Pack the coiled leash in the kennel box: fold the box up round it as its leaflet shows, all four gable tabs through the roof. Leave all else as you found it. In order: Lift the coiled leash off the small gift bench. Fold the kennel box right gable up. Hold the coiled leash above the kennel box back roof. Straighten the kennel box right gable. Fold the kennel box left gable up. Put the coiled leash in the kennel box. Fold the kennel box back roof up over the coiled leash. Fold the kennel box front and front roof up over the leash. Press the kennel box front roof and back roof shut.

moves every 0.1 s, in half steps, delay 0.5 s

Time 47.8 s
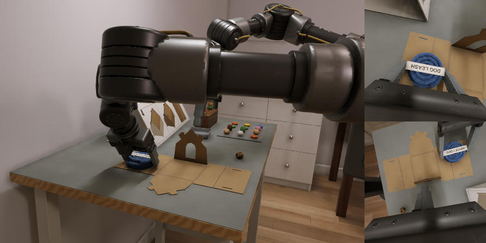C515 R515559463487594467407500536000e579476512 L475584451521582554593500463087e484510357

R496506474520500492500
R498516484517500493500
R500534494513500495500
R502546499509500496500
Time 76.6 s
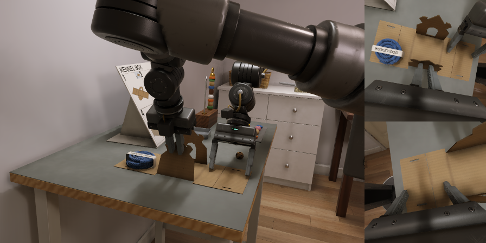C515 R537585440482586453407500537090e578500521 L500569433515591540593500463014e486490347

hold
hold
hold
hold
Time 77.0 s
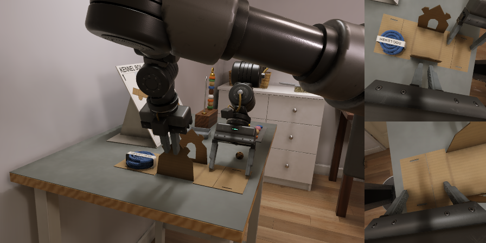C515 R537585440482586453407500537090e578500521 L497566426515591538593500463014e487490339

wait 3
L504508516
L509514533
L515514548
L516510552
L518512551
L517518549e498502550
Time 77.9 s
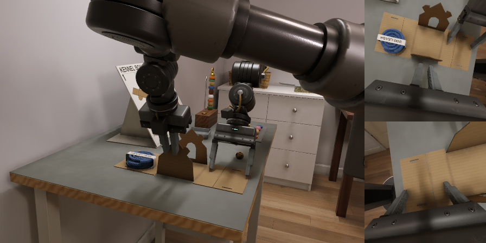C515 R537585440482586453407500537090e578500521 L497566425515591538593500463014e487489339

L514522540
L509522529
L505516517
L502510510
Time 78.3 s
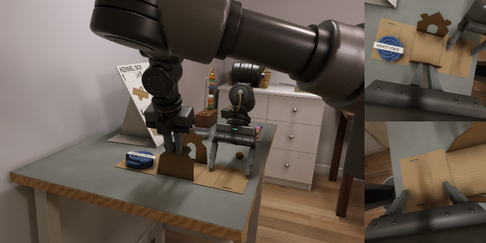C515 R537585440481586453407500537090e578500521 L500568434515592537593500463014e486490349

hold
L498502501
L495496493
L492490486
